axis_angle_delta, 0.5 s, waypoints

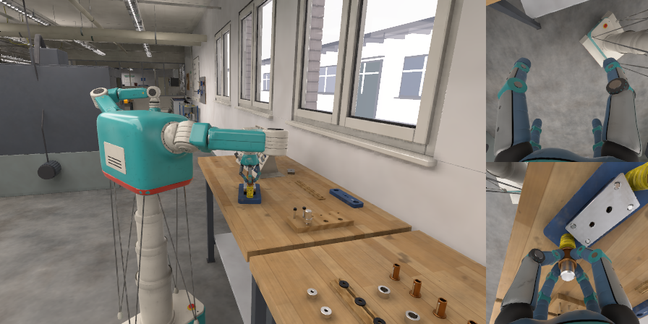R 361 -296 107, -1 -4 -100, 68 -73 2, 19, tips 0 -15 123, 16 0 122, 0 18 122, -17 0 123. L 290 402 278, 0 0 -100, 0 -100 0, 126, tips 0 73 123, 73 0 123, 0 -73 123, -73 0 123. Base. Camera -563 -1126 529, 70 66 -26, 69 -72 1

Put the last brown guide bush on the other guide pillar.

right position: 0.0 0.0 -1.0; gripper: 0.5; thumb: 0.0 0.5 -0.2; index: -0.8 0.1 -0.3; middle: -0.1 -0.9 -0.4; ring: 0.9 0.1 -0.4
base: 0.0 0.0 0.0
